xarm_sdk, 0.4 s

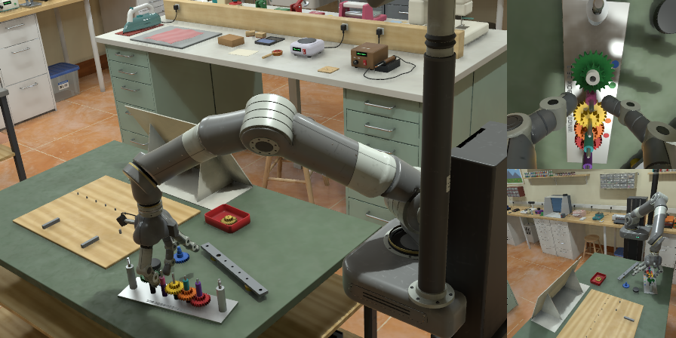R 602 311 81, 0 0 -100, 26 -97 0, 28, tips 0 -29 176, 30 125 157, 0 22 178, -30 119 162. Base. Camera -591 1182 1042, 63 -65 -43, -74 -66 -8
arm.set_servo_cartesian([602.3, 311.0, 80.6, -179.9, -0.1, 14.8])
arm.set_gripper_position(158)
arm.move_thumb(0.0, -29.3, 175.8)
arm.move_index(30.3, 124.8, 156.7)
arm.move_middle(0.0, 22.4, 178.3)
arm.move_ring(-30.3, 119.4, 161.6)
base.move(0.0, 0.0, 0.0)

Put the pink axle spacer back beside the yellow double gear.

arm.set_servo_cartesian([602.1, 310.8, 71.6, -179.8, -0.2, 14.8])
arm.set_gripper_position(78)
arm.move_thumb(0.0, -23.2, 175.8)
arm.move_index(30.3, 124.0, 157.3)
arm.move_middle(0.0, 14.1, 178.2)
arm.move_ring(-30.3, 124.3, 156.3)
